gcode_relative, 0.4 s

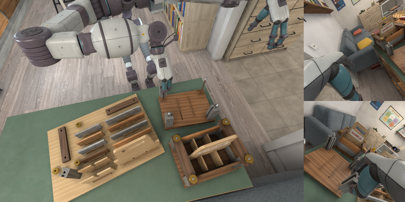R 670 9 910, -2 -9 -100, 99 -11 -1, 30, tips 22 33 153, 33 84 154, 9 82 155. L 679 499 1046, 0 1 -100, -100 -1 0, 119, tips 21 14 152, 30 -130 154, 6 -130 154. Camera 1088 -155 1523, -49 11 -86, 34 94 -7

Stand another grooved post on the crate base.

T1 G91 G1 X-0.4 Y0.8 Z-42.3 A0.2 B-0.6 C0.0 S14.8
